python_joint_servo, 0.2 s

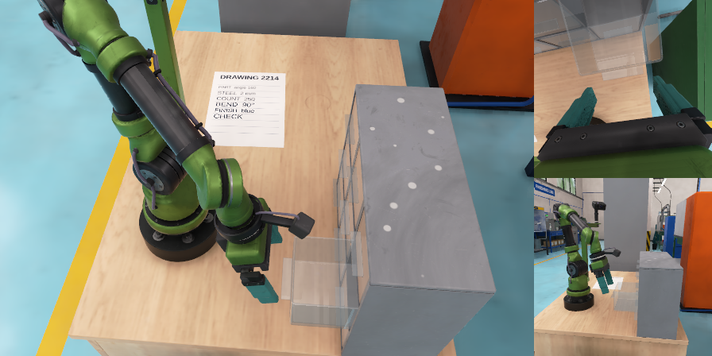R joints 22 -18 -25 134 -9 59 114, 205 -178 190, 30 0 -96, 0 -100 0, 94. Camera 226 -514 834, -5 62 -78, 100 8 0
arm.servo_j([0.376, -0.313, -0.441, 2.347, -0.160, 1.023, 1.995])
arm.gripper.move(0.094)

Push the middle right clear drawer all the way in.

arm.servo_j([0.346, -0.251, -0.427, 2.321, -0.086, 0.954, 2.017])
